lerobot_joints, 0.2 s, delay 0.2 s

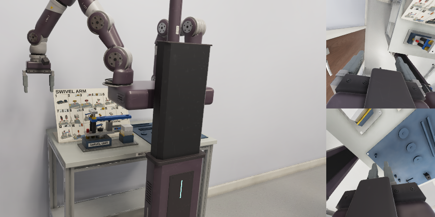R joints -18 0 80 98 3 1 -47, 255 -126 130, 0 0 -100, 87 -49 0, 20. L joints 54 29 -5 123 0 33 -53, 268 474 312, 0 0 -100, 0 -100 0, 94. Torso joints 855. Base. Camera -1060 650 551, 83 -52 -23, -51 -86 7
{"right_j1.pos": -17.5, "right_j2.pos": 0.2, "right_j3.pos": 80.1, "right_j4.pos": 98.4, "right_j5.pos": 3.1, "right_j6.pos": 1.1, "right_j7.pos": -46.5, "right_grip.pos": 22, "left_j1.pos": 53.8, "left_j2.pos": 28.8, "left_j3.pos": -5.0, "left_j4.pos": 122.5, "left_j5.pos": -0.4, "left_j6.pos": 33.4, "left_j7.pos": -53.5, "left_grip.pos": 100, "t1.pos": 855.0, "forward.pos": 0.0, "left.pos": 0.0, "turn_left.pos": 0.0}

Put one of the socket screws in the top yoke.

{"right_j1.pos": 10.3, "right_j2.pos": -1.3, "right_j3.pos": 94.1, "right_j4.pos": 87.9, "right_j5.pos": -24.7, "right_j6.pos": -0.7, "right_j7.pos": -62.7, "right_grip.pos": 22, "left_j1.pos": 53.8, "left_j2.pos": 28.8, "left_j3.pos": -5.0, "left_j4.pos": 122.6, "left_j5.pos": -0.5, "left_j6.pos": 33.3, "left_j7.pos": -53.4, "left_grip.pos": 100, "t1.pos": 855.1, "forward.pos": 0.1, "left.pos": 0.1, "turn_left.pos": 0.0}
